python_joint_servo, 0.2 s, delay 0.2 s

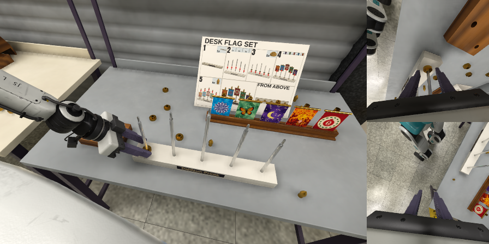R joints 135 81 -99 122 -64 115 -73, 301 -361 338, 0 1 -100, 87 50 0, 38. L joints -37 120 -12 127 -16 -6 101, 385 295 61, 43 -38 -82, 67 75 0, 51. Torso joints 350. Base. Head 25 48. Camera 142 33 557, 61 28 -74, 42 -91 0
right.servo_j([2.351, 1.406, -1.733, 2.122, -1.113, 2.006, -1.279])
right.gripper.move(0.038)
left.servo_j([-0.643, 2.095, -0.214, 2.225, -0.285, -0.100, 1.767])
left.gripper.move(0.051)
torso.move(0.350)
base.move(0.000, 0.000, 0.000)
head.move(0.436, 0.836)

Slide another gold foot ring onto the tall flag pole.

right.servo_j([2.351, 1.406, -1.733, 2.121, -1.114, 2.006, -1.280])
left.servo_j([-0.293, 2.066, -0.552, 2.278, -0.328, 0.001, 1.721])
head.move(0.433, 0.835)
